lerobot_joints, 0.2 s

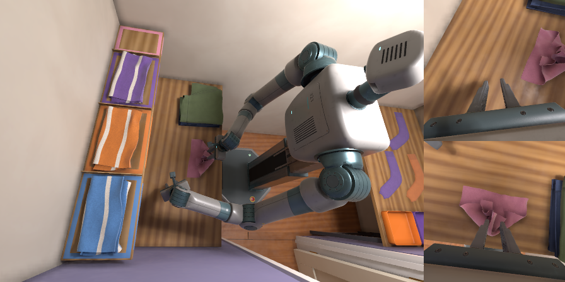R joints 10 9 -55 112 1 -102 57, 400 -2 68, 24 0 -97, -2 -100 0, 32. L joints 20 15 -15 91 35 -91 -45, 610 182 93, 17 -33 -93, -89 -46 0, 34. Torso joints 939. Base. Camera 584 338 1202, -16 -35 -92, -98 -1 17
{"right_j1.pos": 9.8, "right_j2.pos": 9.0, "right_j3.pos": -55.3, "right_j4.pos": 112.0, "right_j5.pos": 1.4, "right_j6.pos": -102.2, "right_j7.pos": 57.2, "right_grip.pos": 25, "left_j1.pos": 19.5, "left_j2.pos": 14.9, "left_j3.pos": -14.9, "left_j4.pos": 90.8, "left_j5.pos": 35.2, "left_j6.pos": -90.6, "left_j7.pos": -44.9, "left_grip.pos": 27, "t1.pos": 938.7, "forward.pos": 0.0, "left.pos": 0.0, "turn_left.pos": 0.0}

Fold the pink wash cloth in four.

{"right_j1.pos": 9.2, "right_j2.pos": 8.6, "right_j3.pos": -53.1, "right_j4.pos": 113.6, "right_j5.pos": -0.4, "right_j6.pos": -102.5, "right_j7.pos": 60.4, "right_grip.pos": 25, "left_j1.pos": 19.1, "left_j2.pos": 15.3, "left_j3.pos": -17.0, "left_j4.pos": 91.5, "left_j5.pos": 35.7, "left_j6.pos": -91.1, "left_j7.pos": -47.7, "left_grip.pos": 27, "t1.pos": 938.6, "forward.pos": 0.0, "left.pos": 0.1, "turn_left.pos": 0.0}
